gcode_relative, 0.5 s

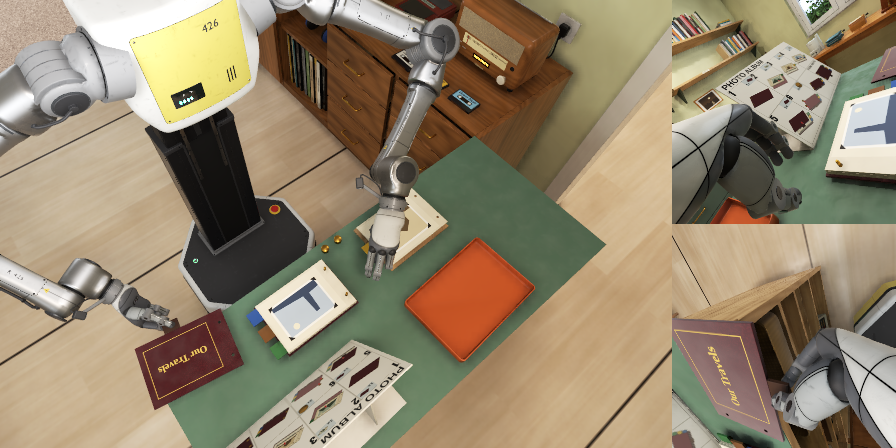R 347 -348 13, 82 58 -1, 4 -8 -100, 0, tips 18 45 132, 18 59 133, 7 49 68, -11 46 60. L 572 115 118, 22 -26 -94, -61 72 -34, 36, tips 14 -24 134, 26 -76 135, 7 -77 135, -11 -44 71. Base. Camera 851 -246 1108, -38 32 -87, 63 78 1

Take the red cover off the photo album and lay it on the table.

T1 G91 G1 X-0.1 Y-0.7 Z-7.8 A-0.3 B0.5 C0.0 S0.0
T1 M100 (thumb) -4.2 -37.8 22.3
T1 M100 (index) -10.0 43.4 30.5
T2 G91 G1 X0.0 Y0.0 Z0.0 A0.0 B0.0 C0.0 S36.2
